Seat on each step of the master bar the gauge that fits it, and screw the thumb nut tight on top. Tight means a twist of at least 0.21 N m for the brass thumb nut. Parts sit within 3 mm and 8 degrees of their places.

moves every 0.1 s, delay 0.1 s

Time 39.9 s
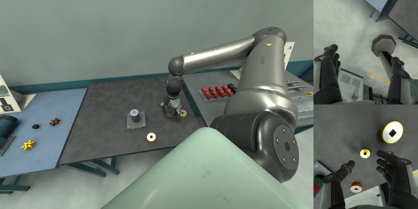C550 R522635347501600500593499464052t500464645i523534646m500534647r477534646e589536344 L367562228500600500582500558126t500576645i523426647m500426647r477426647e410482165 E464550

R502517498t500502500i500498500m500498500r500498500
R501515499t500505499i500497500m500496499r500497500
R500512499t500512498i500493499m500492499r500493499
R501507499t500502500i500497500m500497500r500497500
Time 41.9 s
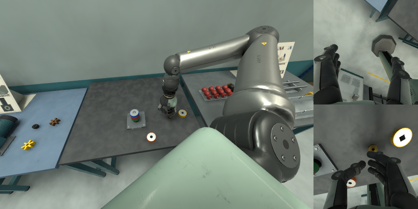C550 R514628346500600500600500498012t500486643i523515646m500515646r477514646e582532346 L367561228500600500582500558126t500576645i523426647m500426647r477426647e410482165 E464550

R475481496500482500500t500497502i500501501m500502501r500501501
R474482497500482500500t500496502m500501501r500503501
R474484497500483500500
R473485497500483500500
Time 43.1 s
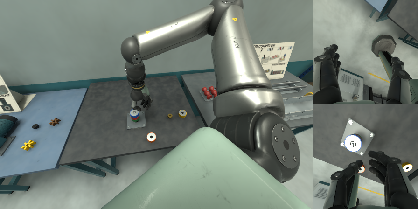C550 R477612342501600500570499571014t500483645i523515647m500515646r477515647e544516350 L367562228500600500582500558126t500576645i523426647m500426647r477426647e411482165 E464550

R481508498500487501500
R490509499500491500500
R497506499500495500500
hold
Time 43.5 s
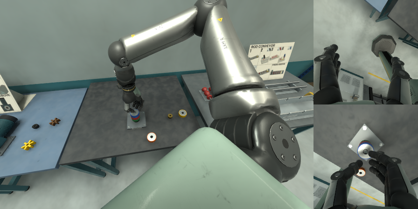C550 R470616341501600500556500583014t500483645i523515647m500515646r477515647e538517350 L367562228500600500582500558126t500576645i523426647m500426647r477426647e411482165 E464550

hold
hold
R510499501500503501500t500498500i500502500m500502500r500502500
R520500502500507500500t500494500i500505500m500506500r500505500
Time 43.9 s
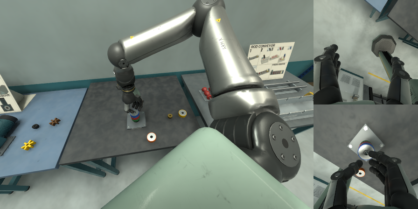C550 R470616341501600500556500583014t500483645i523515647m500515646r477515647e540518350 L367562228500600500582500558126t500576645i523426647m500426647r477426647e411482165 E464550

R533502504500511500500t500491500i500509500m500509500r500509500
R542503505500515500500t500489500i500511500m500511500r500511500
R547504505500517500500t500488500i500512500m500512500r500512500e545507500
R550505505500518500500t500487500i500512500m500512500r500512500e548508497
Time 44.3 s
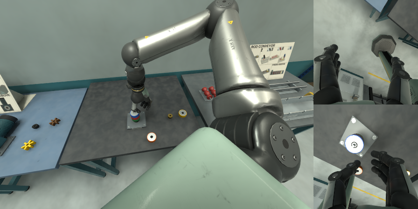C550 R482617343500600500569500573028t500476645i523523647m500523646r477523647e551520351 L367562228500600500582500558126t500576645i523426647m500426647r477426647e411482165 E464550

R549506505500518500500r500509500
R548508505500518500500
R548511505500518499500
R547515504500518499500
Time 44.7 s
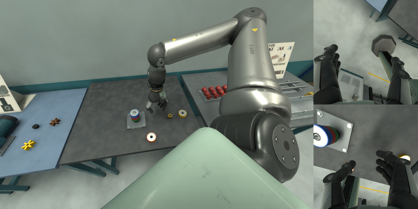C550 R503620345500600500586500551051t500465645i523534647m500534646r477534647e573525348 L367562228500600500582500558126t500576645i523426647m500426647r477426647e411482165 E464550

R541519503501516500500
R535522502501515500500
R521520502500512499500
R510516500500508499500e504505499
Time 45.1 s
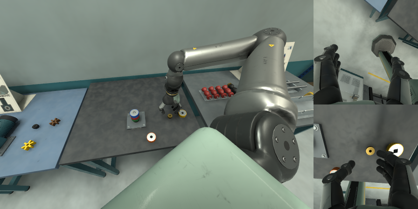C550 R522630347500600500597500525053t500464645i523534647m500534646r477535647e592538342 L367562228500600500582500558126t500576645i523426647m500426647r477426647e410482165 E464550

R503508500
R501502499
R501500499500500500500
R501499499
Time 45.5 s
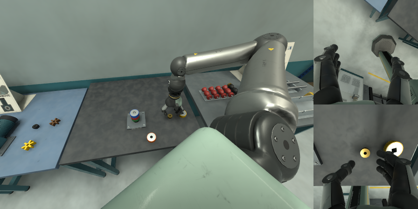C550 R524633347500600500598500521053t500464645i523534647m500534646r477535647e593538342 L367562228500600500582500558126t500576645i523426647m500426647r477426647e410482165 E464550

R501500499t500502500i500498500m500498500r500498500
R500506500t500504500i500496500m500496500r500495500
R500513500t500507499i500496499r500496499
R501517499t500501500i500499500m500499500r500499500
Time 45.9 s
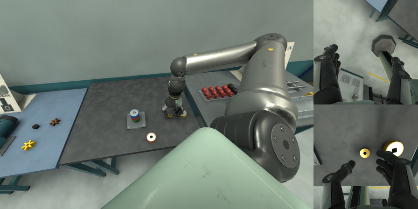C550 R524635347500600500598500521049t500466645i523532647m500532646r477532647e592539342 L367562228500600500582500558126t500576645i523426647m500426647r477426647e410482165 E464550

R501518500t500501500i500499500m500499500r500499500
R500516500t500509498i500494499m500495499r500495499
R501512499t500501500i500499500m500499500r500499500
R501507499t500503500i500496500m500496500r500497500
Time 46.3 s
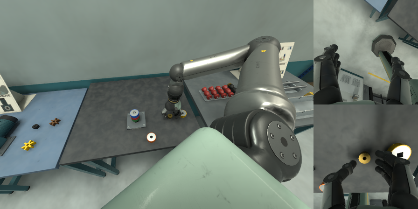C550 R524643347500600500598500521041t500470644i523529646m500530646r477529646e590541344 L367562228500600500582500558126t500576645i523426647m500426647r477426647e410482165 E464550

R500503499t500504502i500495501m500494501r500495501e502507500
R500501499t500508501i500491500m500491500r500491500e501508500
Rt500511500i500489500m500489500r500489500e501505500
Rt500505498i500497499m500497499r500497499
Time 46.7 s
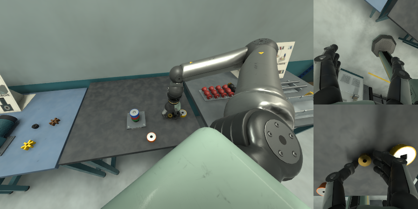C550 R524644347500600500598500521033t500474645i523525647m500525647r477525647e591543344 L367561228500600500582500558126t500576645i523426647m500426647r477426647e411482165 E464550

Rt500514495i500493498m500493498r500494498
Rt500523490i500490496m500488496r500490497
Rt500526488i500487495m500484494r500488496
R500498499t500524489i500485495m500481494r500489497
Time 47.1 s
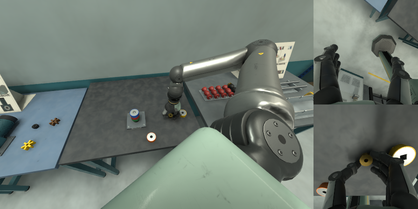C550 R524644347500600500598500521022t500482643i523519646m500522647r477515644e591543343 L367561228500600500582500558126t500576645i523426647m500426647r477426647e411482165 E464550

R499492499500496500500t500517493i500486496m500483495r500496499
R497484498500491500500t500514495i500487496m500484495r500501501
R494477498500487500500t500513495m500483495
R490472498500484500500t500515494i500486495m500483494r500501500
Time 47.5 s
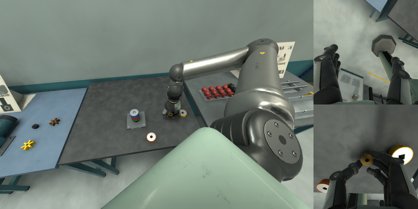C550 R523639347500600500596500530022t500483643i523520646m500522647r477509643e591541343 L367561228500600500582500558126t500576645i523426647m500426647r477426647e411482165 E464550

R485471498500482500500t500518492i500485495m500482494r500499500
R480474498500482500500t500521490i500484494m500481493r500497499
R477477498500482500500t500522490
R476479498500482500500t500521490
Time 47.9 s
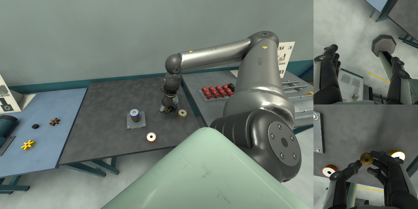C550 R517629346500600500586500551021t500482644i523519646m500522647r477509643e586537345 L367561228500600500582500558126t500576645i523426647m500426647r477426647e410482165 E464550

R474480497500482500500e472475507
R474482496500482500500t500520491e470472505
R472484497500482500500e470478504
R471486497500482500500t500519492r500501500e470485504
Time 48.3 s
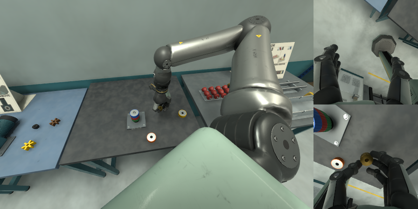C550 R504620345501600500566500575021t500483643i523519646m500522647r477507642e572526349 L367562228500600500582500558126t500576645i523426647m500426647r477426647e410483165 E464550

R471486497500482501500e470486504
R471487496500482501500e470487503
R471490496500483500500t500518492i500485495m500482494e469490502
R470492496500483500500e468491500
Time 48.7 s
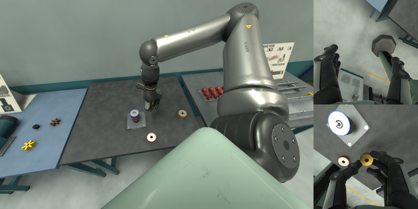C550 R491616345500600500543500590021t500483644i523519646m500521647r477508642e559520350 L367562228500600500582500558126t500576645i523426647m500426647r477426647e410483165 E464550

R469493496500482501500
R469496497500482501500
R471500497500483500500
R474503497500484500500
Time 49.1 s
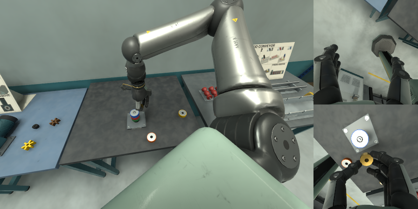C550 R477613344500600500517500598021t500482644i523519646m500521647r477508642e545517350 L367562228500600500582500558126t500576645i523426647m500426647r477426647e411482165 E464550

R481507498500486501500
R489509499500490501500
R496506499500495500500
hold
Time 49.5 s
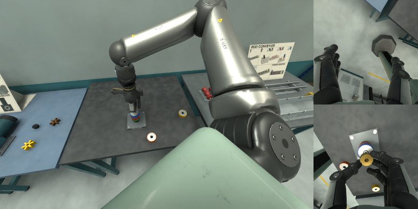C550 R470616343501600500499500600021t500482644i523519646m500521647r477508642e538518350 L367562228500600500582500558126t500576645i523426647m500426647r477426647e411482165 E464550

hold
hold
R503502499504500502500
R504505498507500502500
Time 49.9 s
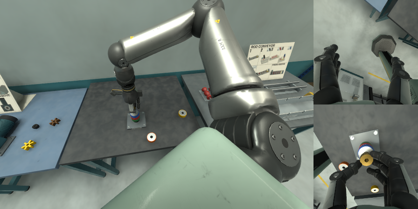C550 R469617343500600501499499600021t500482644i523519646m500521647r477508642e538518350 L367562228500600500582500558126t500576645i523426647m500426647r477426647e411482165 E464550

R504506498506500501500
R502505499
R501505499
R502506499
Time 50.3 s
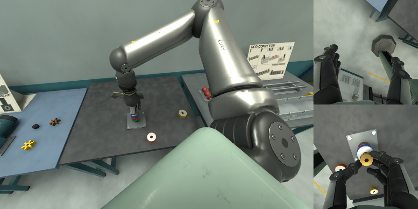C550 R470619343499600508499492600021t500482644i523519646m500521647r477508642e537519351 L367562228500600500582500558126t500576645i523426647m500426647r477426647e411482165 E464550

R502504500
hold
hold
R501500498500524502500t500517493i500485494m500482493
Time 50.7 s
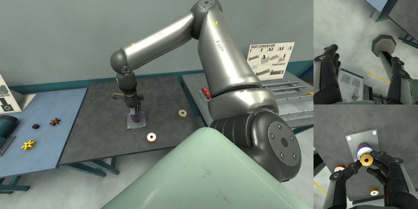C550 R470621343499600507499493600021t500482644i523519646m500521647r477508642e537519351 L367562228500600500582500558126t500576645i523426647m500426647r477426647e411482165 E464550

R501500496499548504500e499505502
R500500496498556504500e499506502
R499500497498556504500e497507502
R499499497499556504500e495499499
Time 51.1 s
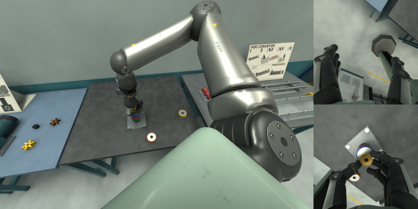C550 R470621341499600506561496579021t500482644i523519646m500521646r477508642e537522352 L367562228500600500582500558126t500576645i523426647m500426647r477426647e411482165 E464550

R499499498499557503500e494497498
R498499499498557503500e496503500
R498499499498556503500e497504501
R499500500499557503500e495498499
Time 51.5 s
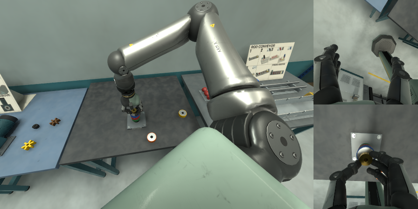C550 R468621341499600505600501506021t500481644i523518646m500520646r477508642e536522352 L367562228500600500582500558126t500576645i523426647m500426647r477426647e411482165 E464550

R499500501499557503500t500519492m500485495e496499499
R499499502499557503500e498505501
R500500503499556502500t500521491e498503501
R501500504498556502500e498498499
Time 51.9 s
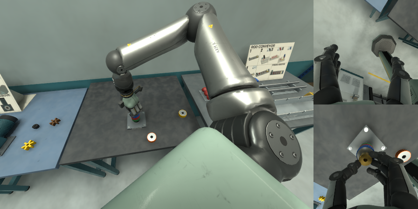C550 R466621341499600505576504436021t500480645i523517645m500519645r477508642e535522352 L367562228500600500582500558126t500576645i523426647m500426647r477426647e411482165 E464550

R502499504499556502500e500502501
R503499504499558502500e502508503
R504500504499558502500e501500500
R505500503499557502500e501498499
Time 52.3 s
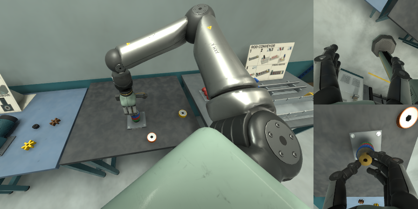C550 R466621343499600503502503400021t500480645i523517645m500519646r477508642e535523352 L367562228500600500582500558126t500576645i523426647m500426647r477426647e411482165 E464550

R506500502499557501500e502504502
R507500502499556501500e503504502
R507500501499556501500i500488496e502499500
R508500499499556501500e503501501
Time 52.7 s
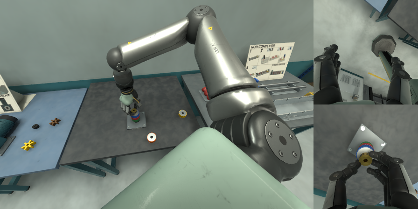C550 R467621345499600502418501443021t500481645i523517645m500520646r477508642e536523352 L367562228500600500582500558126t500576645i523426647m500426647r477426647e411482164 E464550

R508500498499556501500e504503501
R507500497499556500500e502499499
R506499497499556500500t500519492e501500500
R506499496499556500500e502505503
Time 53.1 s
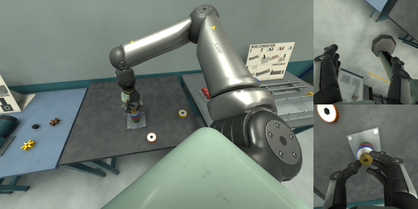C550 R469621345500600501403500524021t500482644i523518646m500520646r477508642e538523352 L367561228500600500582500558126t500576645i523426647m500426647r477426647e411482164 E464550

R505500495499553500500e503508503
R503500496499532500500t500517492r500501500
R502499498500512500500
R501499498500502500500
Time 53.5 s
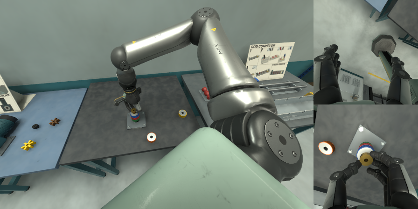C550 R470621345500600500434500575021t500482644i523518646m500520646r477508642e539525353 L367561228500600500582500558126t500576645i523426647m500426647r477426647e411482164 E464550

hold
R501500498t500513495i500489496m500488496
R501500498500498500500t500505499i500496499m500496499
Rt500499500i500501500m500501500
